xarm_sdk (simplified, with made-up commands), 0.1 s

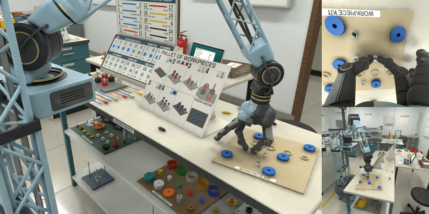R 529 -499 33, 0 6 -100, -9 99 6, 9, tips 0 -17 176, 30 113 166, 0 15 178, -30 114 166. Base. Camera -310 -841 566, 68 62 -41, 67 -74 -1
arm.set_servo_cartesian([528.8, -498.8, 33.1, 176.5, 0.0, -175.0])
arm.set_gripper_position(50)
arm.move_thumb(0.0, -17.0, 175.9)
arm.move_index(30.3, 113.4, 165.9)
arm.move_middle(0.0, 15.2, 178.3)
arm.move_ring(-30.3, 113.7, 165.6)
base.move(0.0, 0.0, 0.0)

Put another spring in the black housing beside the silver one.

arm.set_servo_cartesian([529.2, -498.5, 32.8, 176.5, 0.0, -175.1])
arm.set_gripper_position(0)
arm.move_thumb(0.0, -10.8, 173.8)
arm.move_index(30.3, 105.5, 170.8)
arm.move_middle(0.0, 6.2, 175.1)
arm.move_ring(-30.3, 105.7, 170.6)
base.move(0.2, -0.1, 0.0)
